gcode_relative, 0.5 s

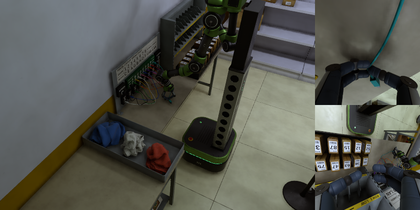R 300 -322 368, 10 46 -88, -24 87 43, 22, tips 0 -20 130, 12 18 131, -12 19 130. L 366 251 10, -6 18 -98, -87 -49 -4, 0, tips 0 10 127, 12 -3 129, -12 -2 130. Base. Camera -375 1806 1490, 35 -65 -67, -88 -48 1

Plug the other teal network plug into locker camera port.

T1 G91 G1 X-0.1 Y0.0 Z0.0 A0.0 B0.0 C0.0 S21.5
T2 G91 G1 X-0.2 Y-0.3 Z4.2
T2 M100 (thumb) 0.0 5.6 3.4
T2 M100 (index) 0.0 -4.8 3.1
T2 M100 (middle) 0.0 -4.9 3.1
